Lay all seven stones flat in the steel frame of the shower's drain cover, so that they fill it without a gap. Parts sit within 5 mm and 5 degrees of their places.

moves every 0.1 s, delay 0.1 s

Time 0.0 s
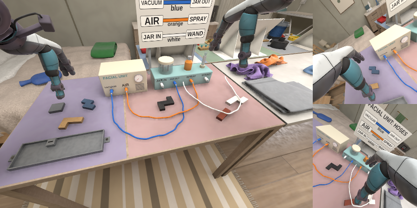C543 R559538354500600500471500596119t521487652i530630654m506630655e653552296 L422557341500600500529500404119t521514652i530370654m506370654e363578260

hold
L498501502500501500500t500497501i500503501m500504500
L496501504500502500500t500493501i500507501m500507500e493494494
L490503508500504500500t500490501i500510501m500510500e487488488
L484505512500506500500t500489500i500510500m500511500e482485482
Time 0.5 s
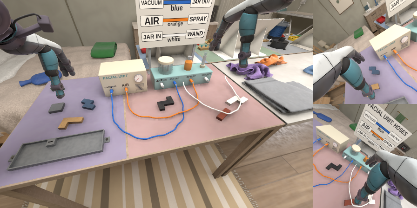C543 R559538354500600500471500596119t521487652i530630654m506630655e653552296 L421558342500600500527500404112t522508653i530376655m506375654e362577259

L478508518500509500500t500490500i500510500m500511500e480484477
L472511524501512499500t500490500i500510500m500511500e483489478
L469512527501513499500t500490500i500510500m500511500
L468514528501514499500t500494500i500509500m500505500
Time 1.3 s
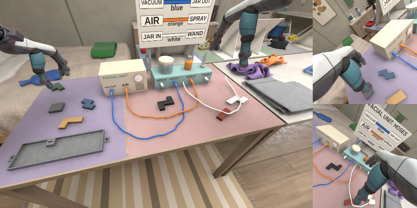C543 R559538354500600500471500596119t521487652i530630654m506630655e653552296 L397566362500600499492499400076t522491653i530395655m506395654e354572249

L467513527501513500500t500498500i500501500m500501500
L467512527501513500500t500491500i500505500m500504500
L467512528501514500500t500499500i500501500m500501500
L467513529501514500500
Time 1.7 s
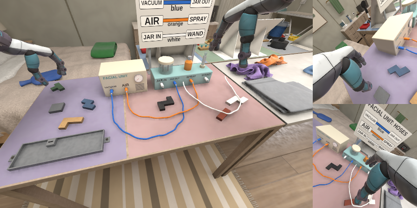C543 R559539354500600500471500596119t521487652i530630654m506630655e653552296 L383571373500600500472500404066t522484653i530398655m506398655e357573252

L468514528500513501500
L468513527501513501500m500499500
L467512527501513501500
L466512527501513500500
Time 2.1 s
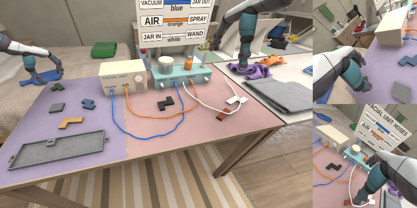C543 R559539354500600500471500596119t521487652i530630654m506630655e653552296 L370577385501600500453500411069t522487653i530397655m506397655e361570261

L469516526500513501500
L473522524500511501500
L481524518501508501500
L488525511501505501500
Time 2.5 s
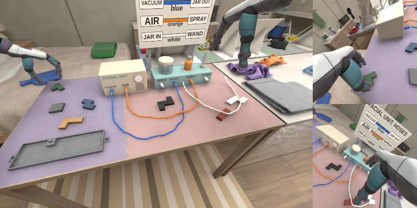C543 R559539354500600500471500596119t521487652i530630654m506630655e653552296 L357585395502600499439500421070t522487653i530397655m506397654e369561274

L493521505
L496514502500501502500
L498507501
hold
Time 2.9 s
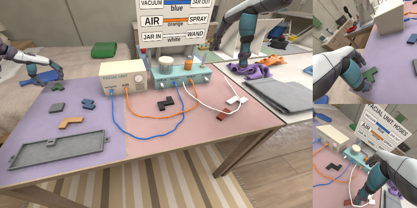C543 R559538354500600500471500596119t521487652i530630654m506630655e653552296 L354593397500600500436500423070t522487653i530397655m506397654e373560279

L500500500
hold
hold
L500501500
L500502500
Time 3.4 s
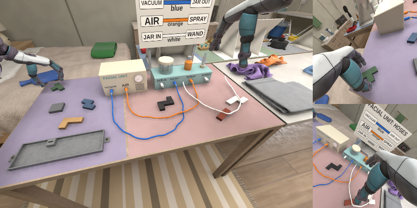C542 R559538354500600500471500596119t521487652i530630654m506630655e653552296 L354593398500600500436500423070t522487653i530397655m506397654e373560279

L500504500
L499507500
L500511499
L500514499
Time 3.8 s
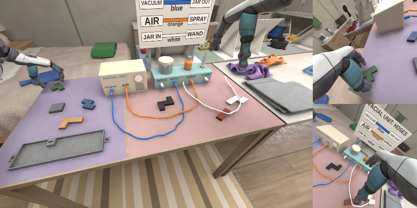C542 R559539354500600500471500596119t521487652i530630654m506630655e653552296 L354595398500600500436500423070t522487653i530397655m506397654e373561278

L500513499
L500511500
L501508500
L500506500
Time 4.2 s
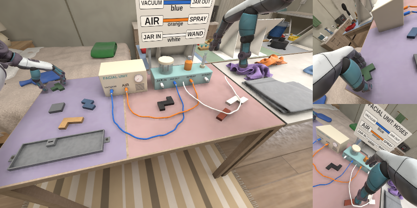C543 R559538354500600500471500596119t521487652i530630654m506630655e653552296 L354600397500600500436500423070t522487653i530397655m506397654e373564278

hold
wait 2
Lt500498500i500502500m500502500
Lt500494500i500505500m500506500
L500501500t500491500i500508500m500509500
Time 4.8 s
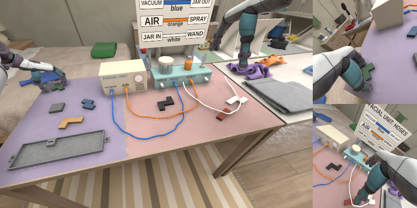C542 R559538354500600500471500596119t521487652i530630654m506630655e653552296 L354601397500600500436500423069t522487653i530398655m506397655e373565278

Lt500489500i500510500m500510500
Lt499500500i500501500m499500500
Lt500500499i500500499m500498500
Lt500495499i500503499m500500499
Lt501485498i500511499m500507499
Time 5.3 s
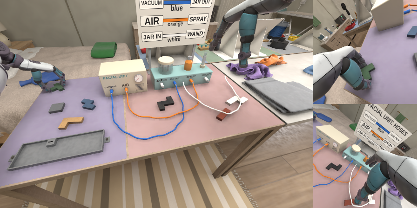C542 R559539354500600500471500596119t521487652i530630654m506630655e653552296 L354601397500600500436500423055t522479653i530405654m506404655e373565278

Li500510499
Li500510498
Lt501487498i500510498m500505499
L500501501
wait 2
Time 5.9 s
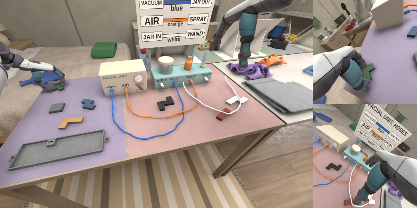C542 R559538354500600500471500596119t521487652i530630654m506630655e653552296 L354601397500600500436500423049t522477653i530408654m505407654e373565278

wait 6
L500500500
hold
L500498500
L500495500
L500492500
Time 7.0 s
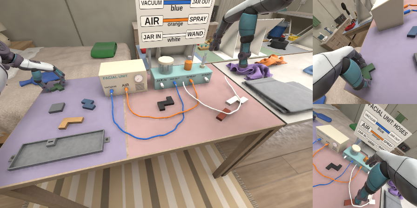C543 R559539354500600500471500596119t521487652i530630654m506630655e653552296 L354601397500600500436500423049t522477653i530408654m505407654e373565278

L499491500t500491499i500507499
L499491500t500493500i500506500m500503500
L500490500t501492499i500507500m500504500
L501492500t500493499i500506500m500505500
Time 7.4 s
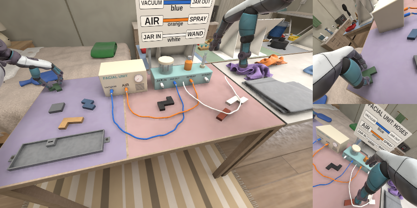C543 R559538354500600500471500596119t521487652i530630654m506630655e653552296 L354597397500600500436500423032t522466652i530416654m506412654e373563278

L500493500t499507501i500495501m500499501
L500496500
L500498500
hold
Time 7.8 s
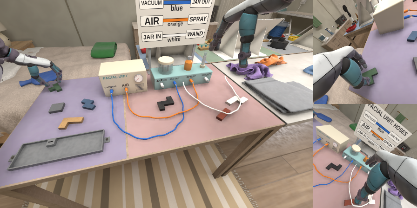C543 R559539354500600500471500596119t521487652i530630654m506630655e653552296 L354595397500600500436500423037t521470653i530413655m506412654e373562278

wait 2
L500500500500501499500t500504500i500497500m500497500
L499500500t500507500i500493500m500493500
L498501499501502500500t500510500i500491500m500491500
L498503498501503500500t500511500i500490500m500489500
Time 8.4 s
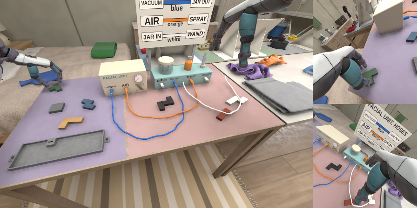C542 R559538354500600500471500596119t521487652i530630654m506630655e653552296 L354595397500600500435500424043t521473653i530410655m505410655e373561279

L497504497500503500500i500492500
L497504498500504499500
L498505498i500498500
L498506499500502500500
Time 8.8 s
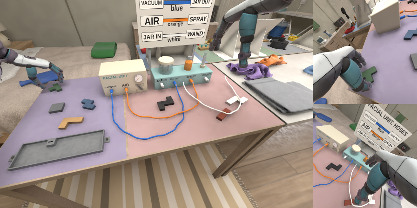C542 R559538354500600500471500596119t521487652i530630654m506630655e653552296 L353596397501600501432501427067t521485653i530398655m505398655e373561279

L498506499500502500500
L499505499
L500506499
L500507499501500500500
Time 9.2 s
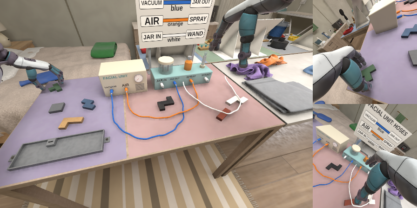C543 R559538354500600500471500596119t521487652i530630654m506630655e653552296 L352598396501600501430502429068t521486653i530398655m505398655e374561280

L500506500
L500506500
L500504501
L500504500
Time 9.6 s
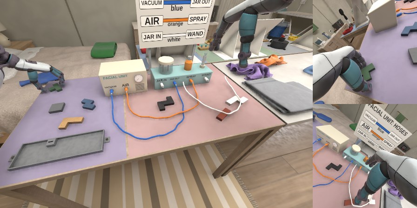C542 R559538354500600500471500596119t521487652i530630654m506630655e653552296 L352601396502600502430503429068t521486653i530398655m505398655e374563279

L500502500
L500502500
hold
Lt501501500
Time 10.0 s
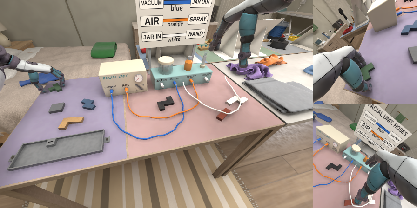C542 R559538354500600500471500596119t521487652i530630654m506630655e653552296 L352602396502600502430502429068t521486653i530398655m505398655e374563279

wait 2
Lt500495501i500503500m500504500
Lt500492501i500507500m500507500
Lt500489500i500510500m500510500
Lt500489500i500511500m500506500
Lt500496500i500505500m501500500
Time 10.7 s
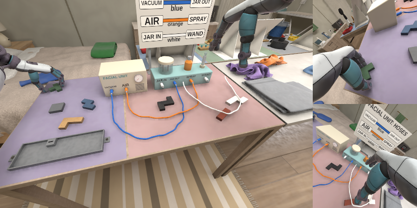C542 R559538354500600500471500596119t521487652i530630654m506630655e653552296 L352602396501600502430502429056t521480654i530404655m505404655e374563279

Lt500499499i500501499m500501499
Lt501493499i500504499m500503499
Lt501487498i500508499m500505499
Lt501486498
Lt501485498i499509499m500505499
Li499510498m500506499
